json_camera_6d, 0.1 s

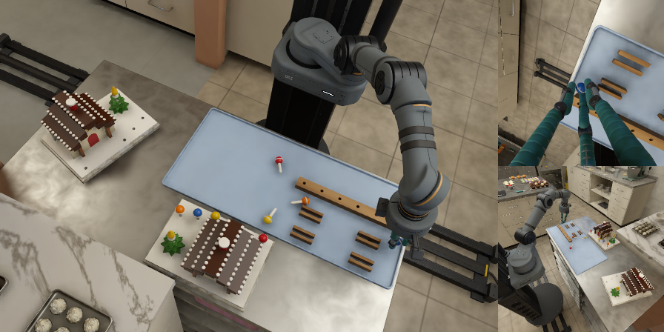R 375 186 1050, 14 50 86, -75 62 -24, 23. Base. Camera 1008, 8 -52 -85
{"arm": {"position": [0.375, 0.186, 1.050], "rotation": [0.648, 0.607, -0.460, -0.749, 0.618, -0.238], "gripper": 0.023}, "base": [0.000, 0.000, 0.000]}

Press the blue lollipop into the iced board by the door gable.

{"arm": {"position": [0.375, 0.185, 1.048], "rotation": [0.654, 0.603, -0.457, -0.743, 0.624, -0.241], "gripper": 0.013}, "base": [0.000, 0.000, 0.000]}
